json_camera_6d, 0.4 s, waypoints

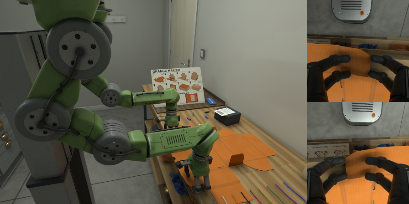R 170 330 704, -1 85 52, -22 -51 83, 38, tips 19 -32 132, 18 22 129, -18 22 129, -18 -31 131. L 105 209 970, 4 95 31, -22 -29 93, 38, tips 18 32 132, 18 -22 129, -18 -22 129, -18 31 131. Base. Camera 1464, -2 -91 -42
{"right": {"position": [0.170, 0.330, 0.704], "rotation": [-0.976, 0.104, -0.192, -0.218, -0.513, 0.830], "gripper": 0.038, "thumb": [0.019, -0.032, 0.132], "index": [0.018, 0.022, 0.129], "middle": [-0.018, 0.022, 0.129], "ring": [-0.018, -0.031, 0.131]}, "left": {"position": [0.105, 0.209, 0.970], "rotation": [-0.975, 0.106, -0.198, -0.220, -0.293, 0.930], "gripper": 0.038, "thumb": [0.018, 0.032, 0.132], "index": [0.018, -0.022, 0.129], "middle": [-0.018, -0.022, 0.129], "ring": [-0.018, 0.031, 0.131]}, "base": [0.000, 0.000, 0.000]}

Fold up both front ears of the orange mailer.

{"right": {"position": [0.169, 0.312, 0.702], "rotation": [-0.976, 0.101, -0.192, -0.214, -0.584, 0.783], "gripper": 0.018, "thumb": [0.019, -0.026, 0.129], "index": [0.018, 0.017, 0.128], "middle": [-0.018, 0.017, 0.128], "ring": [-0.018, -0.020, 0.128]}, "left": {"position": [0.106, 0.195, 0.958], "rotation": [-0.976, 0.102, -0.193, -0.210, -0.207, 0.955], "gripper": 0.019, "thumb": [0.018, 0.026, 0.129], "index": [0.018, -0.018, 0.128], "middle": [-0.018, -0.018, 0.128], "ring": [-0.018, 0.020, 0.128]}, "base": [0.000, 0.000, 0.000]}
